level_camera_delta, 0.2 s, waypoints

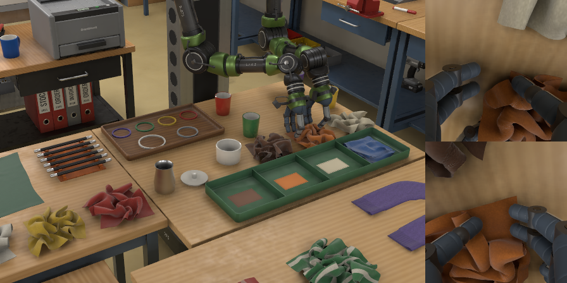R 303 984 1767, 1 100 0, -30 0 95, 28, tips 0 -23 145, 12 22 147, -12 22 147. L 384 984 1834, -12 99 0, 62 8 -78, 33, tips 0 26 145, 12 -25 147, -12 -25 146. Base. Camera 1003, 1 50 86, 100 -1 0

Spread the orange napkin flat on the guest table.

R500500500499499500501i500500500m500500500 L500501500500500500501t500500500i500500500m500500500 B499500499
